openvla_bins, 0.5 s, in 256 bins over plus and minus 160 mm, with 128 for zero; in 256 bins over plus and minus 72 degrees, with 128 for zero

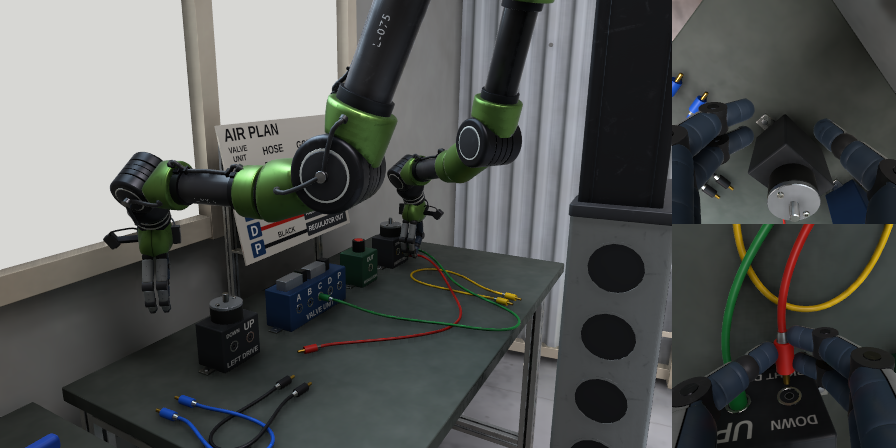R 215 77 1530, -3 99 17, -54 13 -83, 7, tips 0 -13 144, 12 11 146, -12 13 146. L -315 133 988, 1 97 26, -15 -25 96, 45, tips 0 32 146, 12 -30 147, -12 -30 147. Base. Camera 516, -2 -97 -25

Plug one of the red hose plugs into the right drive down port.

120 126 132 127 126 127 0 128 128 128 128 128 128 128 128 128 128 128 128 128 128 128 91 128 128 128 128 128 128 128 128 128 128 128 128
